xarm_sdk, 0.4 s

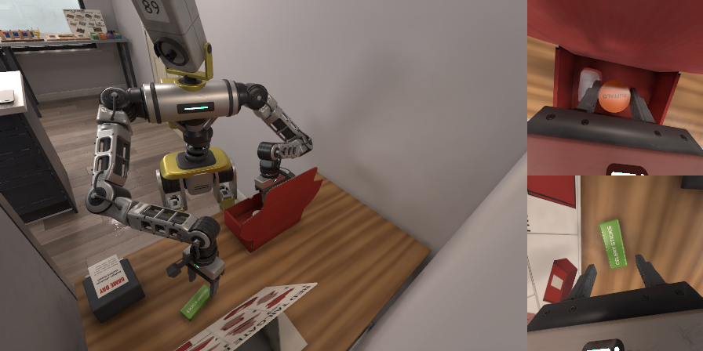R 505 -90 876, 8 -11 -99, -83 -56 0, 70. L 317 215 930, 25 8 -97, 27 -96 -1, 50. Base. Camera 884 -122 1567, -71 36 -61, 39 92 8
right.set_servo_cartesian([505.2, -89.7, 875.7, -179.9, -7.7, -56.0])
right.set_gripper_position(538)
left.set_servo_cartesian([316.6, 215.2, 930.2, -179.5, -15.2, 15.4])
left.set_gripper_position(383)
base.move(0.0, 0.0, 0.0)

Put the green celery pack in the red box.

right.set_servo_cartesian([505.0, -89.6, 875.6, -179.9, -7.7, -56.0])
left.set_servo_cartesian([317.7, 201.5, 930.2, -180.0, -16.1, 15.6])
left.set_gripper_position(308)
base.move(-0.2, 0.0, 0.0)
